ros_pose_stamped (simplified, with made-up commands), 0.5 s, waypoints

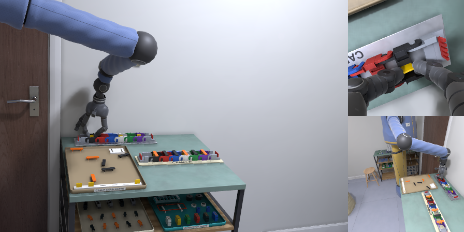R 742 -131 44, 4 19 -98, -43 89 16, 47, tips 0 -14 176, 15 20 181, -15 91 178. Base. Camera -618 -1371 717, 83 48 -29, 52 -85 10
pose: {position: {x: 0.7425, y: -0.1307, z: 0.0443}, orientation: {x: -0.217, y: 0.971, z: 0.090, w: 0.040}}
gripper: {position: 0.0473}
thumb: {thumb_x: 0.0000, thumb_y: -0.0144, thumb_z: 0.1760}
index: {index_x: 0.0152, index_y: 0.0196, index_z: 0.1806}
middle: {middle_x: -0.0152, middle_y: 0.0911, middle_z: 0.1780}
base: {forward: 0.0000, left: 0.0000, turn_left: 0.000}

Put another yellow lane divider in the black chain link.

pose: {position: {x: 0.7448, y: -0.1308, z: 0.0434}, orientation: {x: -0.215, y: 0.971, z: 0.106, w: 0.019}}
gripper: {position: 0.0327}
thumb: {thumb_x: 0.0000, thumb_y: -0.0080, thumb_z: 0.1740}
index: {index_x: 0.0152, index_y: 0.0096, index_z: 0.1774}
middle: {middle_x: -0.0152, middle_y: 0.0908, middle_z: 0.1781}
